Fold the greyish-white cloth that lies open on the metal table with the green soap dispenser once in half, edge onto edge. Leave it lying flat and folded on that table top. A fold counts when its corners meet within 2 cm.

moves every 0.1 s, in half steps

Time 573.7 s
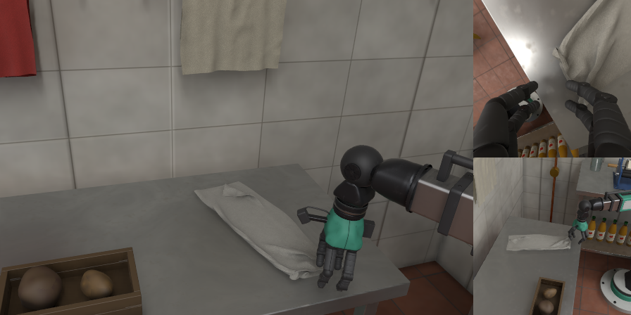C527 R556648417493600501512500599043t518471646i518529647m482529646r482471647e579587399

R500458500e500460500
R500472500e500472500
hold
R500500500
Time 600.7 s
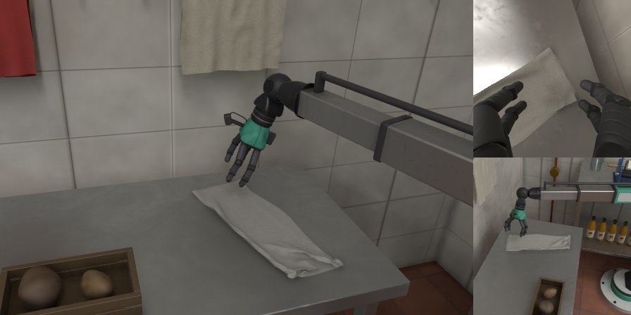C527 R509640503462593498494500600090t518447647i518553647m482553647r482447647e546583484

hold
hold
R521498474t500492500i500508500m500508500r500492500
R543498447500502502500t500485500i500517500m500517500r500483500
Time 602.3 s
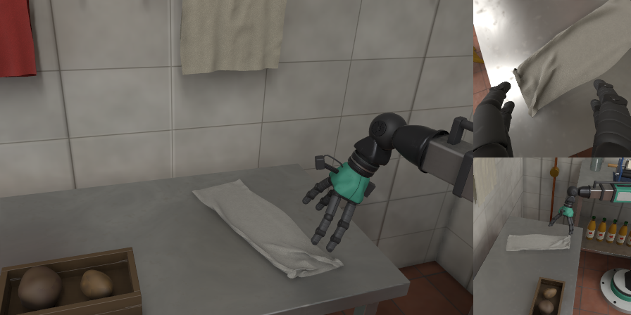C527 R556638444457590501502500600126t518426647i518574647m482574647r482426647e594583424

R551500434
R537500454
R518500476
R505500493500500502500
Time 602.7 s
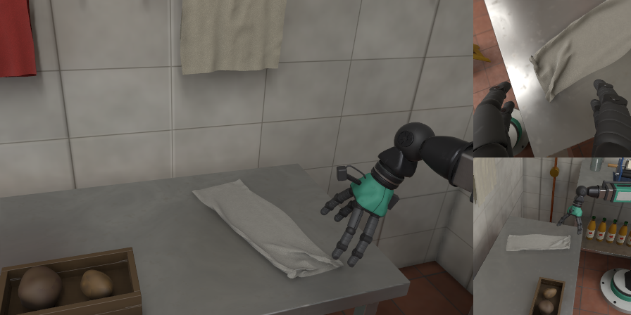C527 R563638435456590501503500600126t518426646i518574647m482574647r482426647e603583413

hold
hold
hold
hold
R500496500
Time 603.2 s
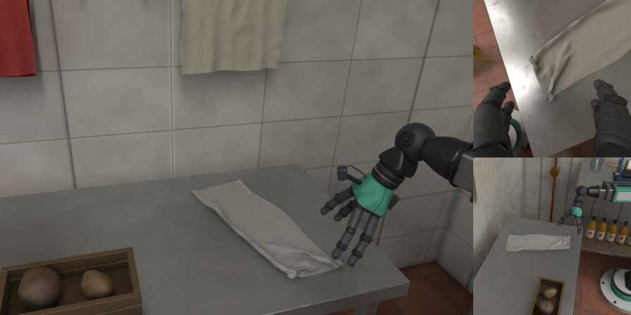C527 R563638435456590502503500600126t518426646i518574647m482574647r482426647e603583413

R500488500e498486500
R500474500e498474500
R500462500e500464500
R500450500e504458500
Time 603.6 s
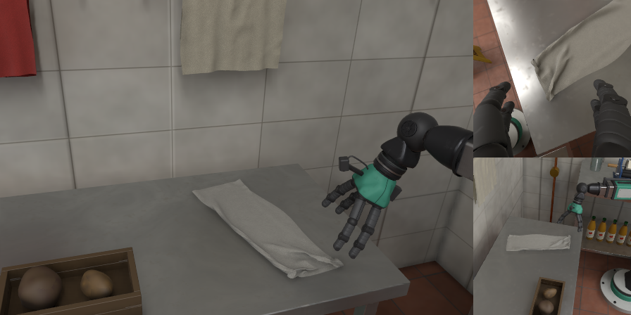C527 R563632435455590502503500600126t518426647i518574647m482574647r482426647e603578413

R500444500e506456499
R500446500e504456500
R500446500500500496500e502458500
R500450498e500458500
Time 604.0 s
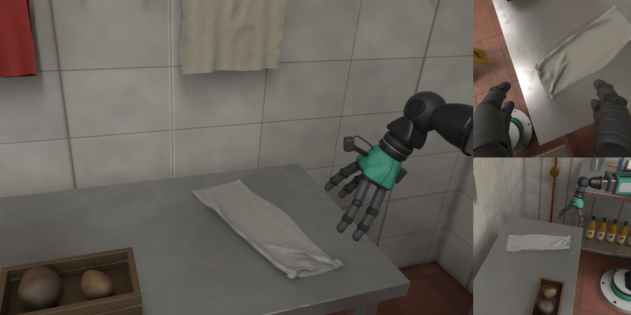C527 R563621435454589501503500600126t518426647i518574647m482574647r482426647e604568413

R500448498e500458500
R500448500e500458500
R500448502e500458500
R500450500e500458500
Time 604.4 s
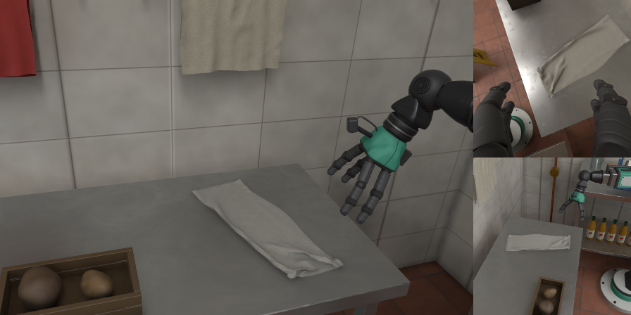C527 R563611435454589501503500600126t518426647i518574647m482574647r482426647e604558413

R500450500e500458500
R500454500e496458500
R500466500e494464501
R500484500e496482500
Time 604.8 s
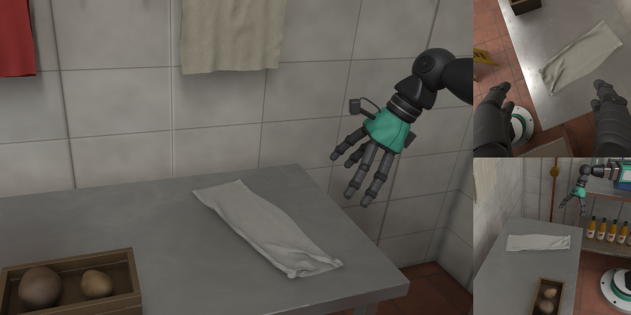C527 R563603435456590501503500600126t518426647i518574647m482574647r482426647e603548413

hold
hold
hold
hold
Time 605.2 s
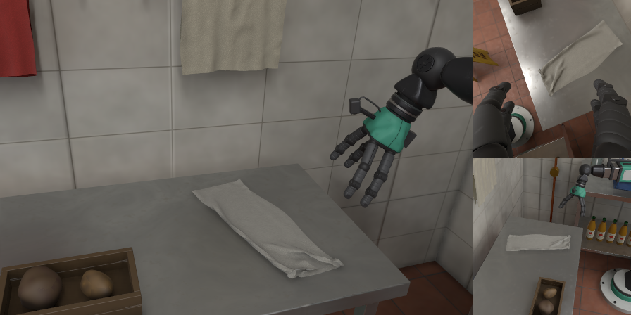C527 R563603435456590501503500600126t518426647i518574647m482574647r482426647e603548413

hold
hold
hold
hold
